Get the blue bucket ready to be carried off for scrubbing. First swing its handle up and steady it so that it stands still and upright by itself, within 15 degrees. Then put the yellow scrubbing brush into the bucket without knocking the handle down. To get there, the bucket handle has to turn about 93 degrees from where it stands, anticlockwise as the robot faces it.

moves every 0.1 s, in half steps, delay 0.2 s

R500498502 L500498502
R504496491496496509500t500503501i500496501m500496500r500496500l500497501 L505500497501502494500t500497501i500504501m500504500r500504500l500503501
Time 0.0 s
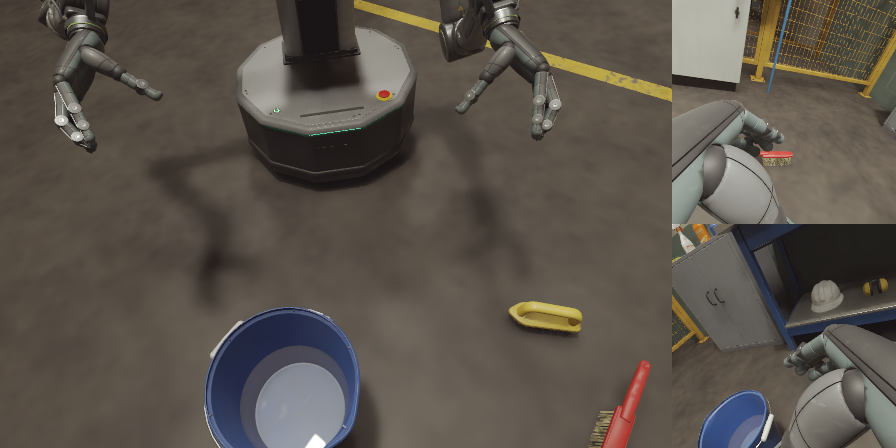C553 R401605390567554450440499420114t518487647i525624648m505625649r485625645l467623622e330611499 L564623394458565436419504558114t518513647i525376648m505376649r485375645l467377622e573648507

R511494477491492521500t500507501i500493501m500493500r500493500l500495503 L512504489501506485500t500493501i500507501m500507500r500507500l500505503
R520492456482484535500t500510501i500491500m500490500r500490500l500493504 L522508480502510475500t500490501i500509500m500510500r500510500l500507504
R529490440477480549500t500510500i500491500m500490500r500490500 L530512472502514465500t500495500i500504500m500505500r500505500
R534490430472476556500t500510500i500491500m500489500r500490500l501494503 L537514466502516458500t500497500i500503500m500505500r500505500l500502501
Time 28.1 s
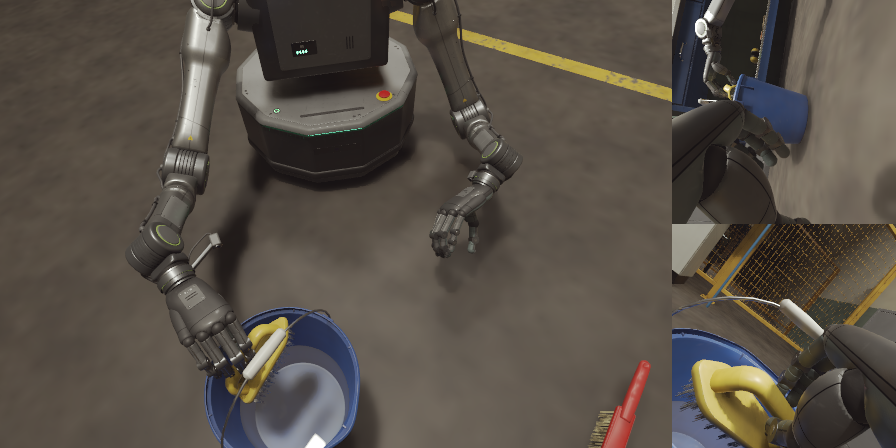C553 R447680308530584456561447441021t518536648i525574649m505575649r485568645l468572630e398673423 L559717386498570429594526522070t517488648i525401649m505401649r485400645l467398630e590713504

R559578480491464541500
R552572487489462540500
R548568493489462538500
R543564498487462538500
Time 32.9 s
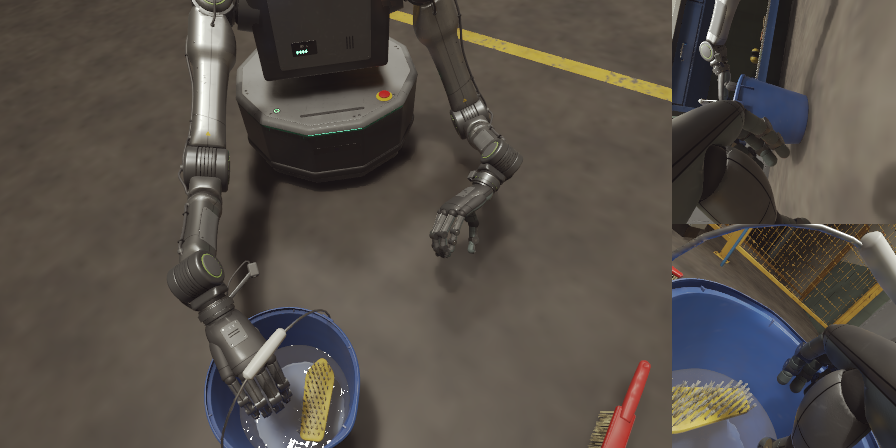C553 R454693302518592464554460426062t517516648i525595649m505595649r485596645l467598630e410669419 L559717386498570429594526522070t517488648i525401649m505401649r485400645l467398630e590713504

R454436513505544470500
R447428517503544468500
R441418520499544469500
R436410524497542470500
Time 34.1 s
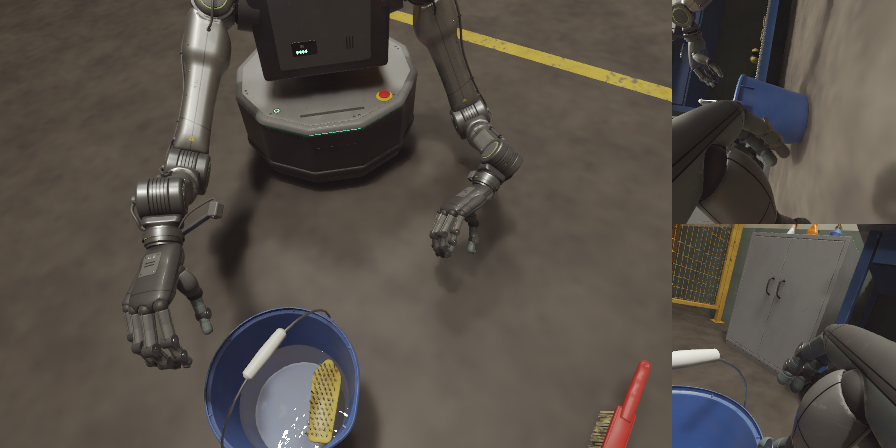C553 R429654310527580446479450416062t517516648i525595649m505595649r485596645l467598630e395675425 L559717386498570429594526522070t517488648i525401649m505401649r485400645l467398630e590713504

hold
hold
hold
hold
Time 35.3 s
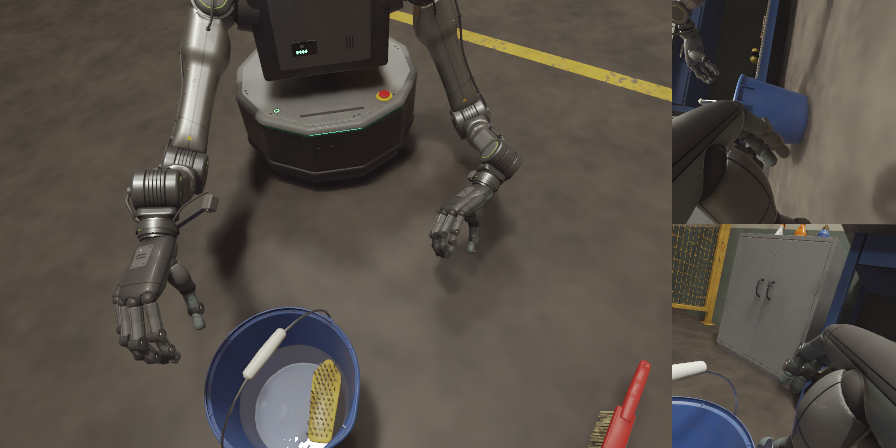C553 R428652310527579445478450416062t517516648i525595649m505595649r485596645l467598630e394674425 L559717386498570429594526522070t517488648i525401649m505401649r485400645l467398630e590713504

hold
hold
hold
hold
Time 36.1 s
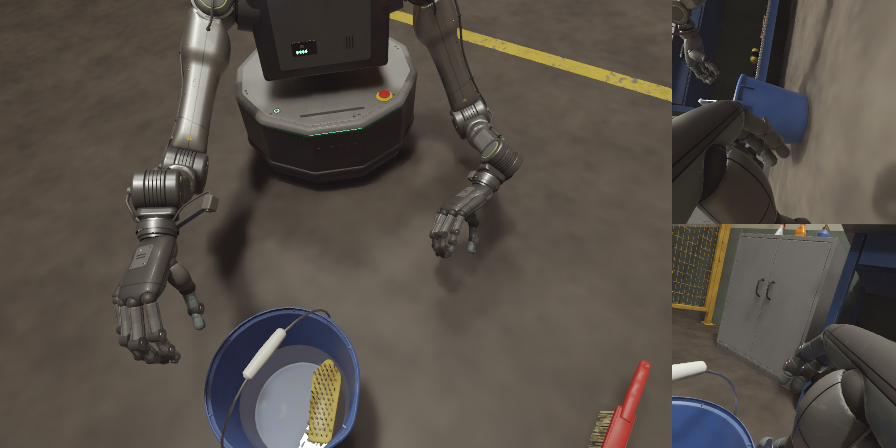C553 R428652310527579445478450416062t517516648i525595649m505595649r485596645l467598630e394674425 L559717386498570429594526522070t517488648i525401649m505401649r485400645l467398630e590713504

hold
hold
hold
hold
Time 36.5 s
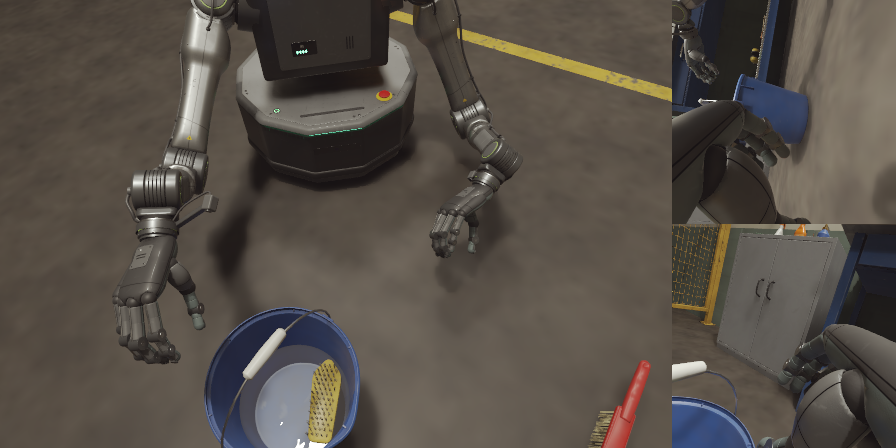C553 R428652310527579445478450416062t517516648i525595649m505595649r485596645l467598630e394674425 L559717386498570429594526522070t517488648i525401649m505401649r485400645l467398630e590713504

hold
hold
hold
hold
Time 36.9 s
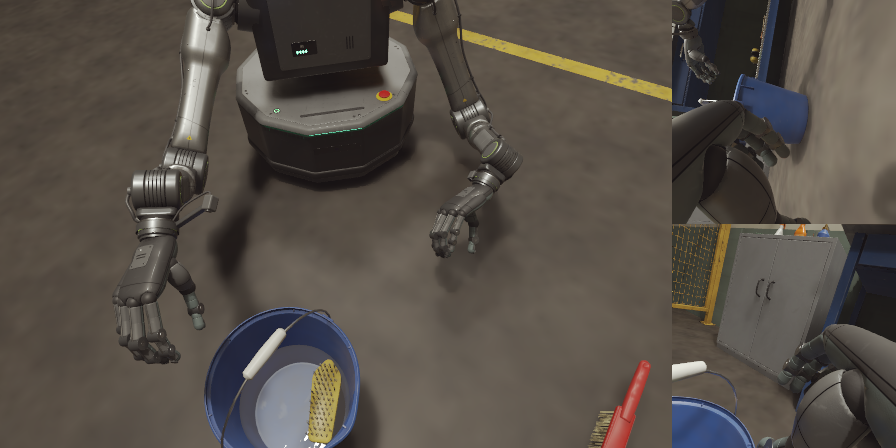C553 R428652310527579445478450416062t517516648i525595649m505595649r485596645l467598630e394674425 L559717386498570429594526522070t517488648i525401649m505401649r485400645l467398630e590713504

done
